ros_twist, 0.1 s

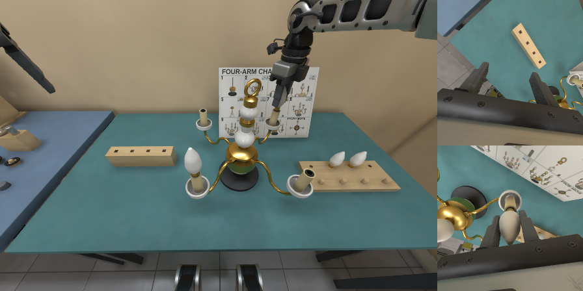R 565 -203 232, -1 0 -100, 66 -75 0, 33. L 365 353 357, 20 8 -98, 64 -77 7, 76. Base. Head 0 46. Camera 120 0 477, 70 0 -72, 0 -100 0

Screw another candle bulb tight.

right_twist: {linear: {x: -0.005, y: -0.004, z: 0.000}, angular: {x: 0.01, y: -0.01, z: -0.02}}
right_gripper: {position: 0.000}
left_twist: {linear: {x: 0.000, y: 0.000, z: 0.000}, angular: {x: 0.00, y: 0.00, z: 0.00}}
left_gripper: {position: 0.076}
cmd_vel: {linear: {x: 0.000, y: 0.000}, angular: {z: 0.00}}
head: {pan: 0.00, tilt: 0.00}
